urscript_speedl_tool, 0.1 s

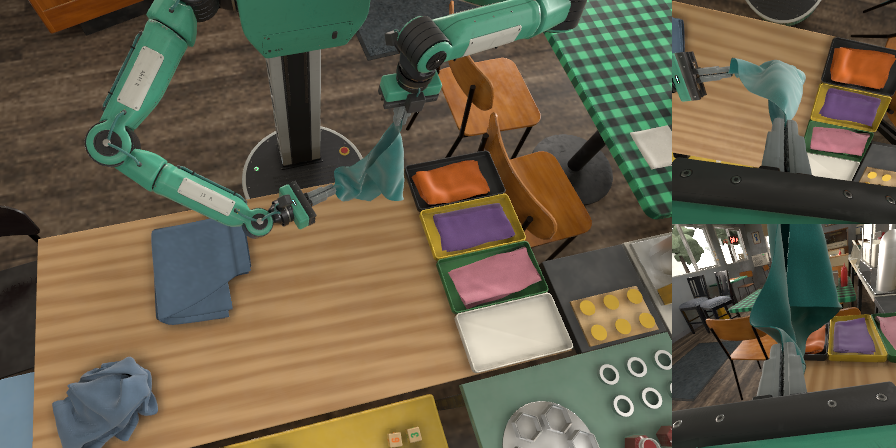R 19 1049 566, 86 9 51, 51 2 -86, 2. L 164 799 609, -4 100 0, 97 3 24, 2. Base. Camera 1293, 3 91 41, 100 -3 0

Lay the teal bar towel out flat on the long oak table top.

speedl(in_tool([0.043, -0.028, -0.047, -0.25, -0.23, 0.06]), a=5) # right
rq_move(248) # right
speedl(in_tool([0.008, 0.006, 0.023, 0.10, 0.05, -0.41]), a=5) # left
rq_move(248) # left
set_base([0.000, 0.000, 0.00])
